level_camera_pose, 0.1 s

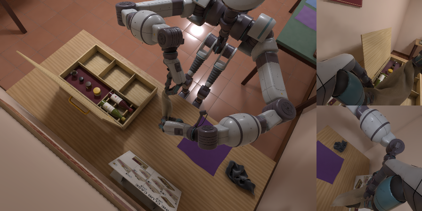R 122 885 477, -28 94 -20, 57 0 -82, 0, tips 21 49 154, 30 65 155, 6 65 155. L 129 981 354, -12 77 62, 98 0 19, 0, tips 21 -50 151, 30 -69 153, 6 -68 153. Base. Camera 2197, 7 91 40, 100 -8 0
R531721369472594480557500418000t500500500i500500500m500500500 L532745339488577562598500519000t500500500i500500500m500500500 B500500500

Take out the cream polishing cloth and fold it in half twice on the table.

Rt501516495i499490496m500494497 L533746339489577562598500518005t501507501i500495501m500493501
